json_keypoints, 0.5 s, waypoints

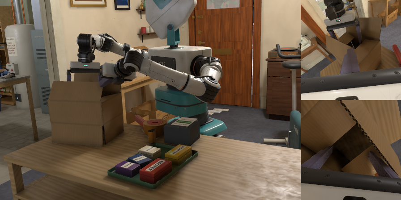R 561 -48 178, 13 -1 -99, 96 -25 12, 122. L 539 108 264, 4 -91 -42, -97 7 -25, 0. Base. Camera 1143 1341 517, -55 -80 -24, -82 57 -6
{"right": {"points": [546.2, -46.5, 297.1, 493.3, -30.1, 169.2, 629.3, -65.8, 186.8]}, "left": {"points": [534.2, 217.2, 313.8, 529.3, 109.0, 261.2, 548.6, 107.5, 266.2]}, "base": [0.0, 0.0, 0.000]}

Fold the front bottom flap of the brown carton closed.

{"right": {"points": [547.1, -41.2, 293.3, 488.7, -26.3, 166.7, 628.6, -62.5, 181.2]}, "left": {"points": [536.8, 214.2, 312.1, 524.8, 107.1, 256.5, 558.7, 104.6, 265.0]}, "base": [0.2, 0.1, 0.000]}
